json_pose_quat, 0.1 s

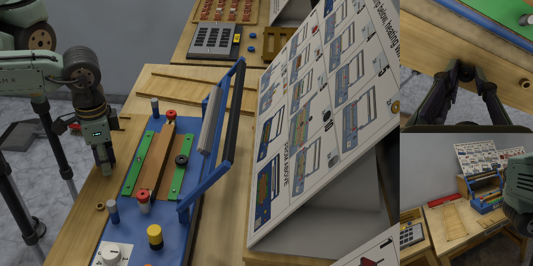R 467 -213 35, 0 0 -100, 41 -91 0, 25. Base. Camera 793 -822 660, -13 76 -64, 99 14 -4
{"arm": {"position": [0.467, -0.213, 0.035], "rotation": [0.000, -0.977, -0.212, 0.000], "gripper": 0.025}, "base": [0.000, 0.000, 0.000]}

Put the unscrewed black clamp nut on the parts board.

{"arm": {"position": [0.467, -0.214, 0.032], "rotation": [0.000, -0.977, -0.213, 0.000], "gripper": 0.000}}
